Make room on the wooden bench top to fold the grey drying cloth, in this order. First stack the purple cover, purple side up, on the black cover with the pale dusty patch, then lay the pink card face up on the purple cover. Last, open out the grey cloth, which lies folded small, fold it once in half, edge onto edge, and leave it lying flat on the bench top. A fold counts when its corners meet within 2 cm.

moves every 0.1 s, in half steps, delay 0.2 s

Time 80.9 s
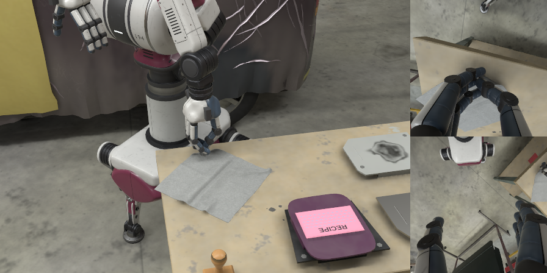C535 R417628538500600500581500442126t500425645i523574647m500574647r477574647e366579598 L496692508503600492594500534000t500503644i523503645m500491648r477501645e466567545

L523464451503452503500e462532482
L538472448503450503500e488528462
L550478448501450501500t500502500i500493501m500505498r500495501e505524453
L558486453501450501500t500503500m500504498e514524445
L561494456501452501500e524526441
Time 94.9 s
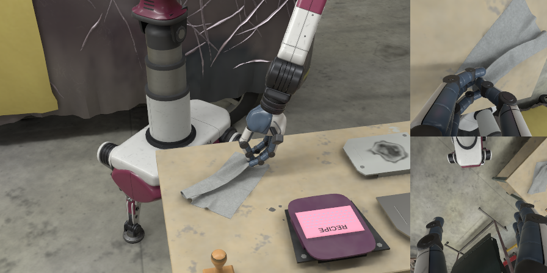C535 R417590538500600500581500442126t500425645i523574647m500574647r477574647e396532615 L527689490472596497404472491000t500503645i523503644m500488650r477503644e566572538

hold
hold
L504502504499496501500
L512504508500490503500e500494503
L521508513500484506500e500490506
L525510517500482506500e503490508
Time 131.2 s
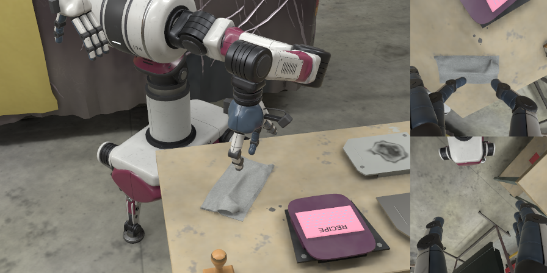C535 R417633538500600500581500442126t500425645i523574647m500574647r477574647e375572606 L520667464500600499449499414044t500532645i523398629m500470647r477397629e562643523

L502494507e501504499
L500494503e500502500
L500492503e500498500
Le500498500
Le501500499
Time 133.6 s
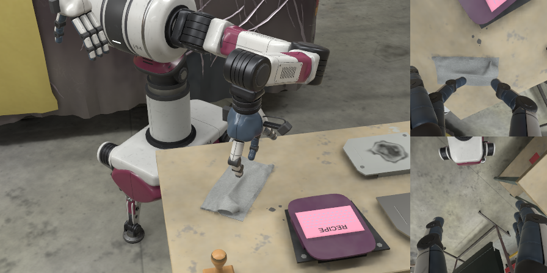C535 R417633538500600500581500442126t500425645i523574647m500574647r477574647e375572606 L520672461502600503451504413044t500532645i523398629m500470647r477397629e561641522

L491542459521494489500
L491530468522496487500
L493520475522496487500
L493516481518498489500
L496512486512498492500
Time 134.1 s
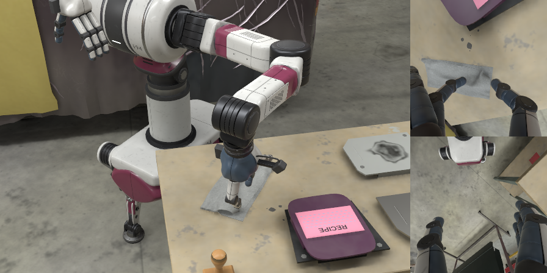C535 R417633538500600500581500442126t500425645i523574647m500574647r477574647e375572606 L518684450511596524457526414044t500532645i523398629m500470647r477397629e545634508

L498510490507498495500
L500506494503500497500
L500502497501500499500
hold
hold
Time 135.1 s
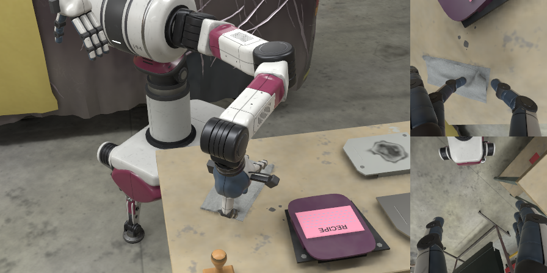C535 R417633538500600500581500442126t500425645i523574647m500574647r477574647e375572606 L515688449515594531459534415044t500532645i523398629m500470647r477397629e539633504

L480522514
L488516516
L497510516
L502504515
L506500514
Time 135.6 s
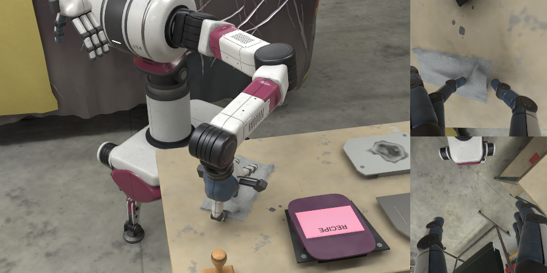C535 R417633538500600500581500442126t500425645i523574647m500574647r477574647e375572606 L510693453515594531459534416044t500532645i523398629m500470647r477397629e540635504

L506500514500500500500
L506498514
L508494512
L506492511
L508490509
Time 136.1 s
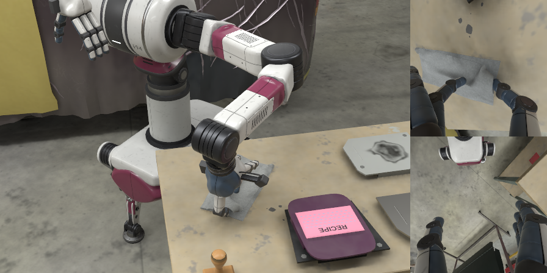C535 R417633538500600500581500442126t500425645i523574647m500574647r477574647e375572606 L512693457515594531459534415044t500532645i523398629m500470647r477397629e544636507

L509488508
L506488505
L504488504
L504490501
L504492501
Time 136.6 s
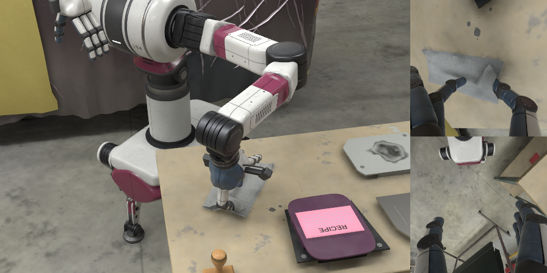C535 R417633538500600500581500442126t500425645i523574647m500574647r477574647e375572606 L514690459515594530459534415044t500532645i523398629m500470647r477397629e547636509

hold
hold
hold
L500500497t500495500m500505500
L498502496
L498502496m500505500
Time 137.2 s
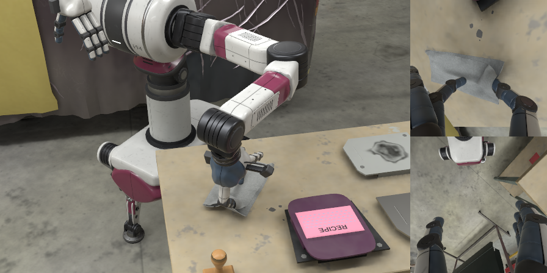C535 R417633538500600500581500442126t500425645i523574647m500574647r477574647e375572606 L514689459515594531459534415044t500532645i523398629m500470647r477397629e547636509

L498502496t500495500m500505500
L497500495t500495500m500505500
L497500495m500505500
L497500495t500495500m500505500
L498502496t500496500m500505500
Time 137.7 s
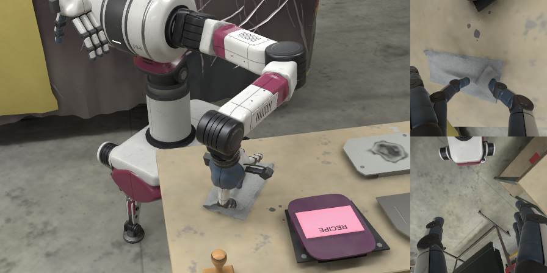C535 R417633538500600500581500442126t500425645i523574647m500574647r477574647e375572606 L514689458515594531459534415028t500524645i523398629m500478647r477397629e546635508

L498502496t500496500m500505500
L497502495t500496500m500505500
L497500495t500496500m500505500
L497500495t500496500m500505500
L498500496t500496500m500505500
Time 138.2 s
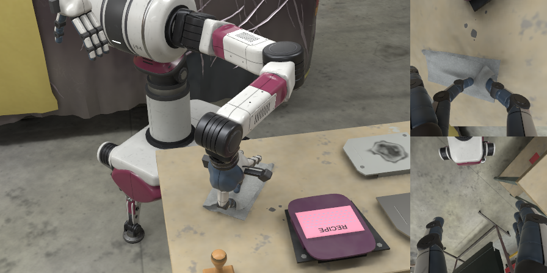C535 R417633538500600500581500442126t500425645i523574647m500574647r477574647e375572606 L513690456515594531459534415017t500520645i523398629m500484647r477397629e545635507

L498502496t500496500m500505500
L497502495t500496500m500505500
L497502495t500496500m500505500
L497500495t500496500m500505500
L498500496t500496500m500505500
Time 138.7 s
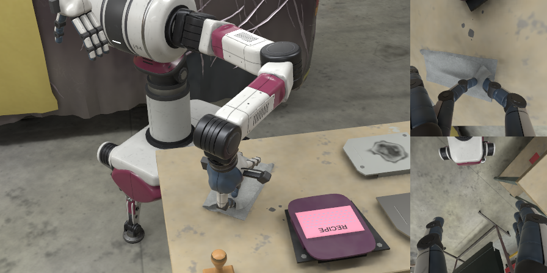C535 R417633538500600500581500442126t500425645i523574647m500574647r477574647e375572606 L512690455515594531459534415005t500514645i523398629m500491647r477397629e543635506

L500500497t500496500m500505500
Lt500495500m500506499
Lt500495500m500506499
Lt500494500
Lt500495498m500508496r500501501
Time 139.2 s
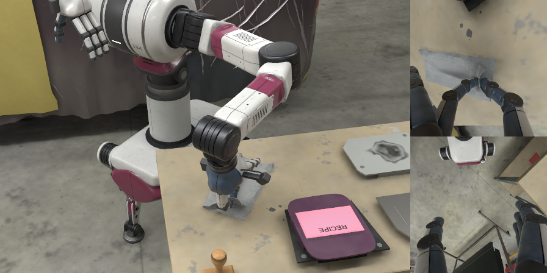C535 R417633538500600500581500442126t500425645i523574647m500574647r477574647e375572606 L512690454515594531459534415000t500511646i523398629m500494648r477397629e542635506

Lt500491496i500502502m500515493r500505504
Lt500487494i500506505m500521490r500506505
L500502497i500508507m500521490r500506505
L501504493i500507506r500506505
L501506490i500506505r500506505
L502508486i500506505r500507505
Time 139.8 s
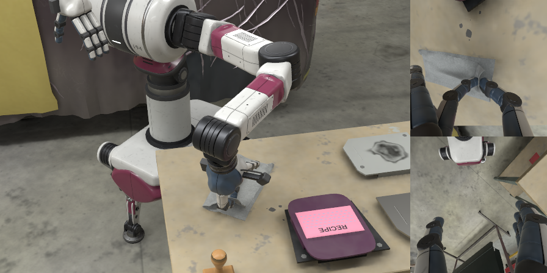C535 R417633538500600500581500442126t500425645i523574647m500574647r477574647e375572606 L512690454515594531459534415000t500511646i523403634m500494648r477403634e542635506

L504510487r500507504
L504512490r500507504
L501512493i500502501r500507504
L500510494r500507504
L501506496r500507504
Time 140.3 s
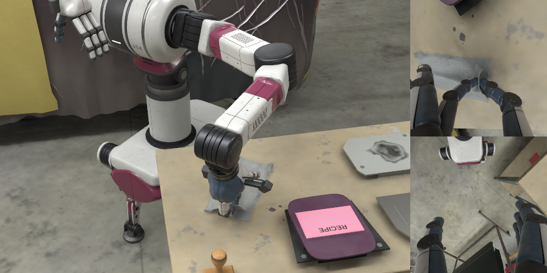C535 R417633538500600500581500442126t500425645i523574647m500574647r477574647e375572606 L513693451515594531459534415000t500511646i523412640m500494648r477413640e540635504

hold
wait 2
Lr500501500
Lt500490495i500497498m500517491r500499499
Lt500502498i500489492m500501496r500489494
Lt500514499i500483487m500484498r500482489
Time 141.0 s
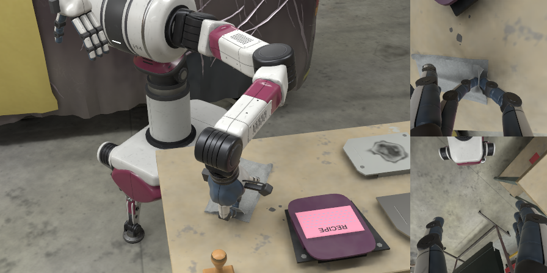C535 R417633538500600500581500442126t500425645i523574647m500574647r477574647e375572606 L513694450515594531459534415000t500511646i523416643m500494648r477421645e539635504

Lt500519499i500484488m500478499r500482488
Lt500518500i500488491m500477500r500485489
Lt500511500m500487500
Lm500495500
Li500496496
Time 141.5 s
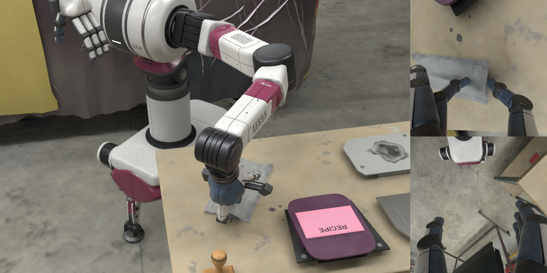C535 R417633538500600500581500442126t500425645i523574647m500574647r477574647e375572606 L513694450515594531459534415035t500527645i523403634m500474647r477400631e539635504

Li500497497
Li500497497
Li500497498
L500500497
L501498496i500496497
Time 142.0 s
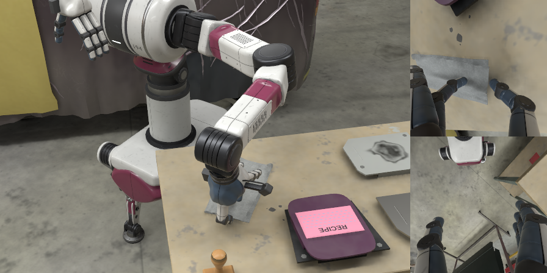C535 R417633538500600500581500442126t500425645i523574647m500574647r477574647e375572606 L513694450515594531459534415040t500529645i523401632m500472647r477397629e539635504

L501498493i500498498
L501498493
L501498493
L501498490i500498498
L499498489
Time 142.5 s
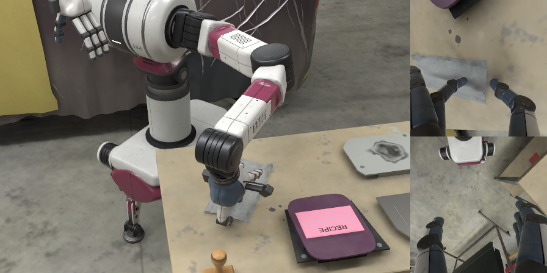C535 R417633538500600500581500442126t500425645i523574647m500574647r477574647e375572606 L513693449515594531459534415040t500530645i523399631m500472647r477397629e538635503

L499498489
L501494490
L501488490
L502480489
L504472490
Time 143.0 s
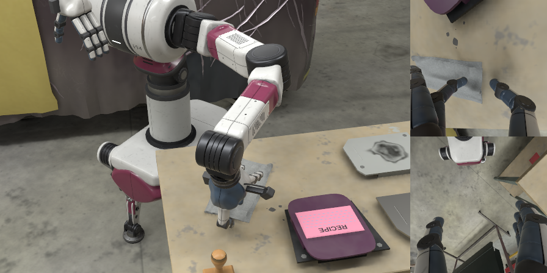C535 R417633538500600500581500442126t500425645i523574647m500574647r477574647e375572606 L514692446515594531459534415040t500530645i523400631m500472647r477397629e535634502

L508468494
L508468497
L505474497
L504484498
hold
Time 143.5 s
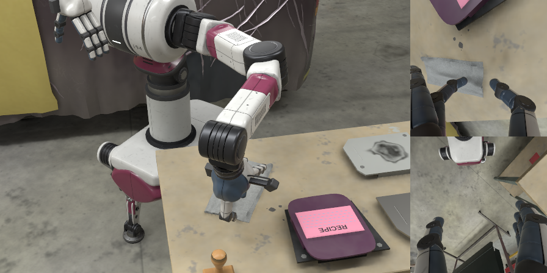C535 R417633538500600500581500442126t500425645i523574647m500574647r477574647e375572606 L515685444515594531459534415040t500530645i523400631m500472647r477397629e533632501

hold
hold
L499486516495502503500t500508500m500492500
L501472535488502508500t500517500m500484500
L506456556481502512500t500522500m500479500
L505448569477504514500
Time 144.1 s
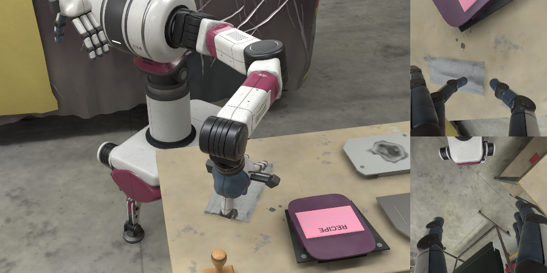C535 R417633538500600500581500442126t500425645i523574647m500574647r477574647e375572606 L515683445515594529458533415042t500531645i523400631m500471647r477397629e535631502

L506444575474506514500
L505446572477504514500
L506462554485502511500
L503478532492502506500
L500488518496502504500
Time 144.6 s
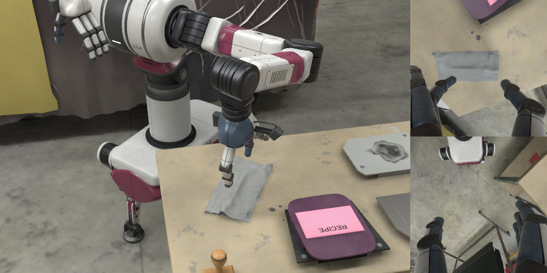C535 R417633538500600500581500442126t500425645i523574647m500574647r477574647e375572606 L516670462504600507453508412083t500551645i523399631m500450647r477397629e558638518

L498488517496502504500
L501488517496502504500
L504486517495500503500e511508512
L502486518495500503500e511506512
L501482523493502505500e514508515
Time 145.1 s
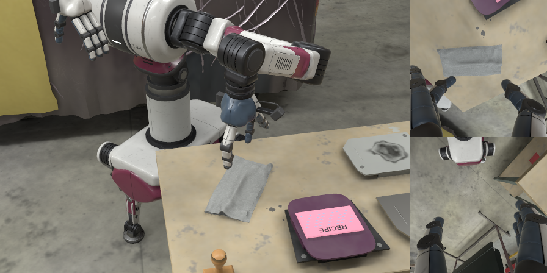C535 R417633538500600500581500442126t500425645i523574647m500574647r477574647e375572606 L516665468499600500451500413084t500552645i523399631m500450647r477397629e562642523

L503476532489502506500e518512522
Re500502500 L503474538488502508500e525498535
L503476532490502505500
L501478525492502503500
L501486514495502503500
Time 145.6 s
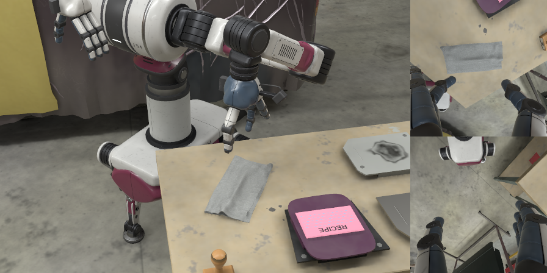C535 R417633538500600500581500442126t500425645i523574647m500574647r477574647e375572606 L517660474495600492450490414084t500552645i523399631m500450647r477397629e566644529

hold
hold
hold
hold
hold
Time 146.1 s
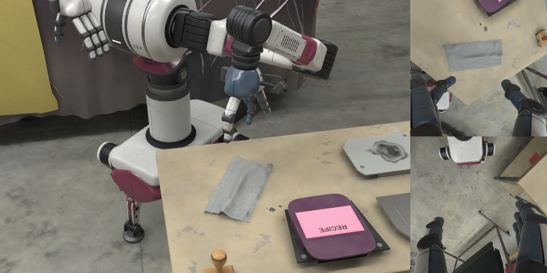C535 R417633538500600500581500442126t500425645i523574647m500574647r477574647e375572606 L517658478493599488449486415084t500552645i523399631m500450647r477397629e568643532

hold
hold
hold
hold
hold
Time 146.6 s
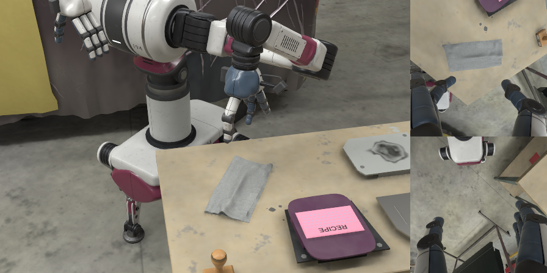C535 R417633538500600500581500442126t500425645i523574647m500574647r477574647e375572606 L517658478493599488449486415084t500552645i523399631m500450647r477397629e568643532

hold
hold
hold
hold
hold
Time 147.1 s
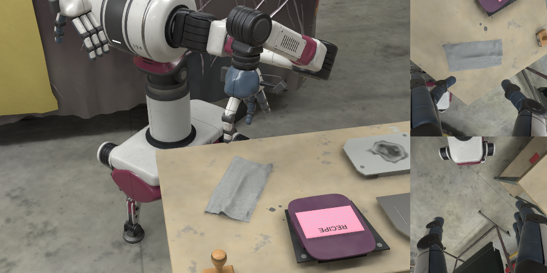C535 R417633538500600500581500442126t500425645i523574647m500574647r477574647e375572606 L517657478493599488449486415084t500552645i523399631m500450647r477397629e568643532

done
